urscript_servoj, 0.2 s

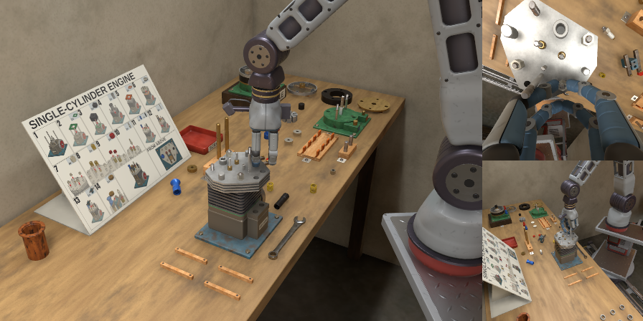R joints 29 12 125 0 43 67, 649 -201 186, 0 0 -100, -9 -100 0, 7, tips 18 -11 146, 18 12 145, -18 5 143, -18 -6 143. Torso joints 399. Base. Camera 755 753 761, -5 -85 -52, -100 6 0
servoj([0.5036, 0.2135, 2.1751, -0.0049, 0.7536, 1.1622])
rq_move(240)
set_thumb([0.018, -0.011, 0.146])
set_index([0.018, 0.012, 0.145])
set_middle([-0.018, 0.005, 0.143])
set_ring([-0.018, -0.006, 0.143])
set_torso([0.399])
set_base([0.000, 0.000, 0.0000])

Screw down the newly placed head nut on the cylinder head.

servoj([0.5036, 0.2138, 2.1750, -0.0049, 0.7534, 1.1449])
rq_move(255)
set_thumb([0.018, -0.007, 0.144])
set_index([0.018, 0.007, 0.143])
set_middle([-0.018, 0.001, 0.141])
set_ring([-0.018, -0.002, 0.141])
set_base([0.000, 0.000, -0.0003])
